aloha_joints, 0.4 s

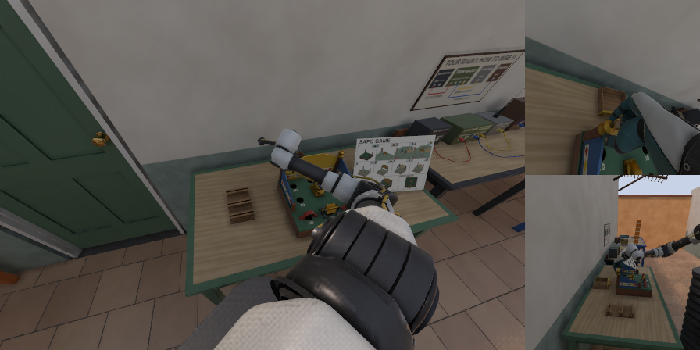R joints -3 57 100 23 -77 69, 409 -577 213, 0 0 -100, 54 -84 0, 13, tips 14 27 125, 16 65 126, 6 45 69, -10 42 62, -22 41 56. Torso joints 428. Base. Head -46 46. Camera 48 -65 772, 48 -50 -72, -72 -70 0
[-0.055, 1.004, 1.742, 0.398, -1.348, 1.200, 0.13, 0.014, 0.027, 0.125, 0.016, 0.065, 0.126, 0.006, 0.045, 0.069, -0.010, 0.042, 0.062, -0.022, 0.041, 0.056, 0.428, 0.000, 0.000, 0.000, -0.800, 0.801]

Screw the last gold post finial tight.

[-0.054, 1.003, 1.742, 0.398, -1.349, 1.200, 0.19, 0.008, 0.024, 0.125, 0.022, 0.068, 0.126, 0.006, 0.045, 0.069, -0.010, 0.042, 0.063, -0.022, 0.041, 0.056, 0.428, 0.000, 0.000, 0.000, -0.799, 0.801]
